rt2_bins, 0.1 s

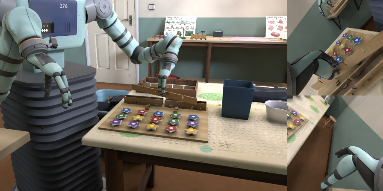R 420 -197 170, 0 0 -100, 100 0 0, 81, tips 13 -10 103, 18 89 104, 3 89 105. L 436 245 80, 0 0 -100, -41 91 0, 0, tips 12 -35 102, 19 -46 106, 5 -50 106. Base. Camera 936 -476 364, -61 73 -32, 77 64 0

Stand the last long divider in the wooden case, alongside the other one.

0 128 128 128 128 128 128 0 128 128 128 128 128 128 128 128 128 122 139 128 130 128 128 255 128 127 129 127 130 127 127 131 127 128 128 128
